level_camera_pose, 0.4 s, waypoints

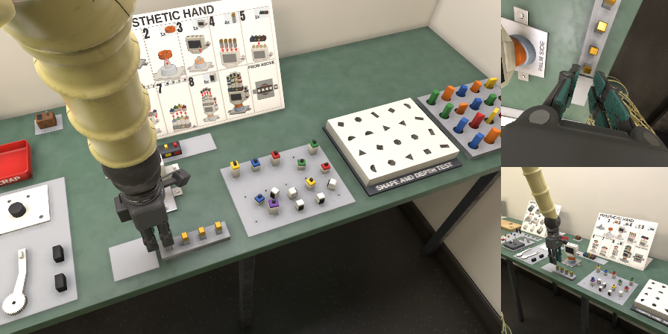R -167 675 367, 0 100 0, 36 0 -93, 26. Base. Camera 751, 2 78 62, 100 -2 0
R458669342500600500536500407026 B500500500

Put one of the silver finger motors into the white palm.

R458676342500600500536500407026
